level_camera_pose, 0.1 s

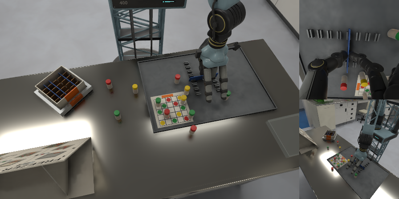R 227 666 514, 0 100 0, 21 0 -98, 0, tips 0 -15 175, 30 124 158, 0 8 177, -30 124 158. Camera 1583, 0 86 51, 100 0 0
R557666379500600500521500402000t500500500i500500500m500500500r500500500

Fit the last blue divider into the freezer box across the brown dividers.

R557665379500600500521500402001t500507497i500492506m500491496r500492506
